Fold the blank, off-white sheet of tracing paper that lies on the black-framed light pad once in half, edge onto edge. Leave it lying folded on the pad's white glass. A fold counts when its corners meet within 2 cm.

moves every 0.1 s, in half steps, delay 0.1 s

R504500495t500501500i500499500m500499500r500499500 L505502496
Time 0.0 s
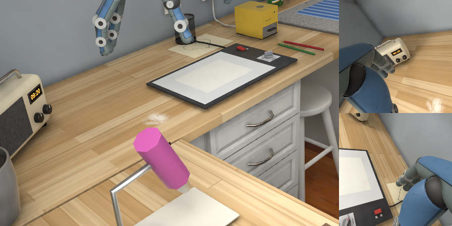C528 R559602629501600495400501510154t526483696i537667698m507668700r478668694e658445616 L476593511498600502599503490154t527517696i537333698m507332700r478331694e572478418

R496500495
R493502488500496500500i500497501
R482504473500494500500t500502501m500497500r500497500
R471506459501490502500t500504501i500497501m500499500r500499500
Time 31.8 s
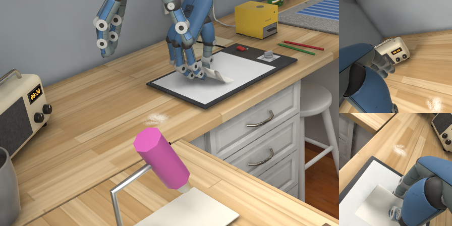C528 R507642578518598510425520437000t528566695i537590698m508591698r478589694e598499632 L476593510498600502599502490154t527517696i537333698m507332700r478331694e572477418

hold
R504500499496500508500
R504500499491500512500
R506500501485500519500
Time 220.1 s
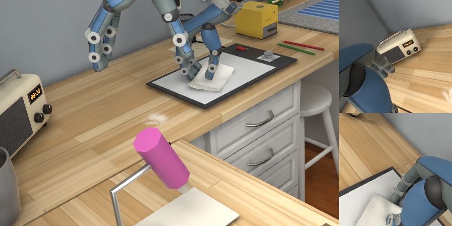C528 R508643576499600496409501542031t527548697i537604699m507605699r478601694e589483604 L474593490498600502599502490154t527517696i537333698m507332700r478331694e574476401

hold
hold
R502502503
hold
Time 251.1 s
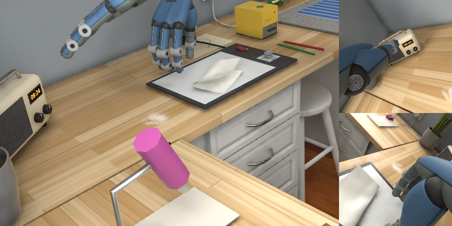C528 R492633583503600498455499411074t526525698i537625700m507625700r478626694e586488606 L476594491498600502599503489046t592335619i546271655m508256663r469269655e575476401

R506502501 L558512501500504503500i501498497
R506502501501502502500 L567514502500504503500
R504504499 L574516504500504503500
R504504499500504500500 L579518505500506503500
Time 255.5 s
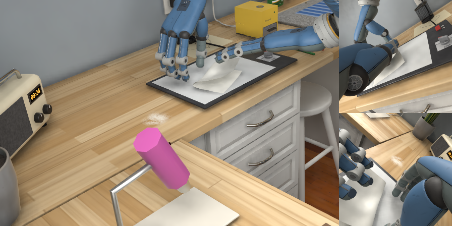C528 R498641583502600497442499419074t526525698i537625700m507625700r478626694e589489612 L557652555469594513580533450046t592335618i547270654m508256663r469269655e561523462

hold
hold
L503502498
L505502496
L506504495
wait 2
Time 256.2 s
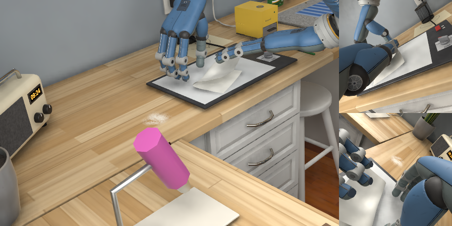C528 R498641583502600497442499419074t526525698i537625700m507625700r478626694e589489612 L557652555469594513580533450046t592335618i547270654m508256663r469269655e561523462

L504502499
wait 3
L504504499
L504508499
L506514501502498499500
L506516501
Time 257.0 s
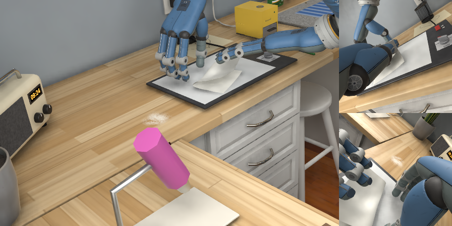C528 R498641583502600497442499419074t526525698i537625700m507625700r478626694e589489612 L557652555469594513580533450046t592335618i547270654m508256663r469269655e561524463

L506518501
L503518500
L503518500e486532478
L503516500502500499500e484536472
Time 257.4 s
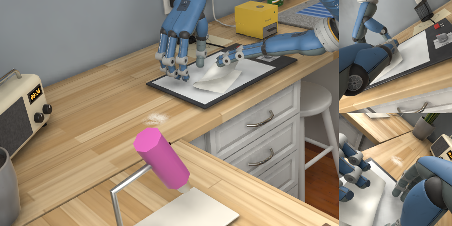C528 R498641583502600497442499419074t526525698i537625700m507625700r478626694e589489612 L557655555469594513581533451046t592335618i547270654m508256663r469269655e560527463

L504516502e484540472
L504518502502498499500e485540474
L504518502503498500500e486540475
L506518501e486540475
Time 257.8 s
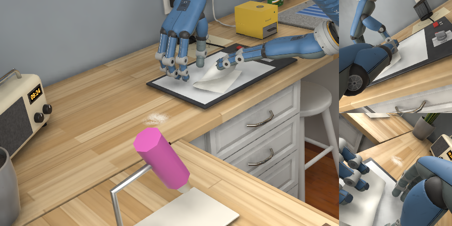C528 R498641583502600497442499419074t526525698i537625700m507625700r478626694e589489612 L557657556470594514581533451046t592335618i547270654m508256663r469269655e559530462

L504516499
L503516500
L503518500502498499500
L504518502
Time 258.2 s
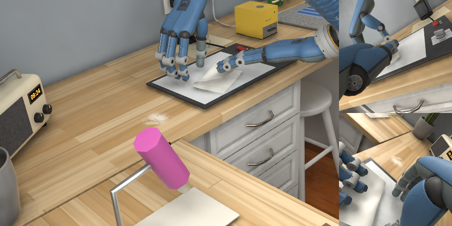C528 R498641583502600497442499419074t526525698i537625700m507625700r478626694e589488612 L557659556469594514581534452046t592335618i547270654m508256663r469269655e559535461

L503516500
L504516499e492524483
L504518499502500499500
L506518501
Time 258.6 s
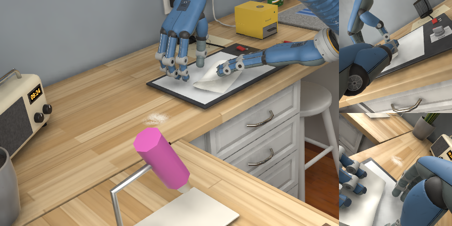C528 R498641583502600497442499419074t526525698i537625700m507625700r478626694e589488612 L557662556470594514582533453046t592335618i547270654m508256663r469269655e559537462

L504518502502498499500
L503516500
L504514499503498500500
L504514499
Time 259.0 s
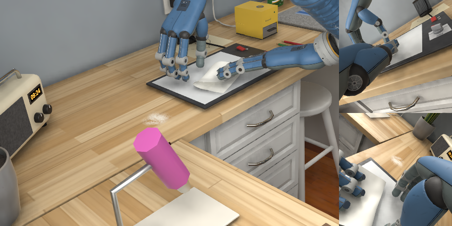C528 R498641583502600497442499419074t526525698i537625700m507625700r478626694e589488613 L558665557471594515582533454046t592335618i547270654m508256663r469269655e558540462

L504512499
L503512498
L503510498
L503510498
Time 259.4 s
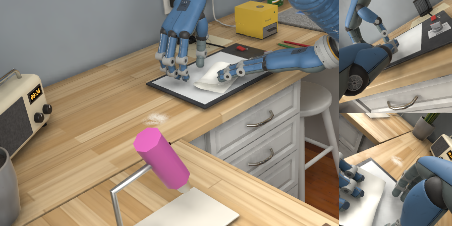C528 R498641583502600497442499419074t526525698i537625700m507625700r478626694e589488613 L558666557470594516582534454046t592335618i547270654m508256663r469269655e558542462

L504508499
L503508500
L503508500
L502508499
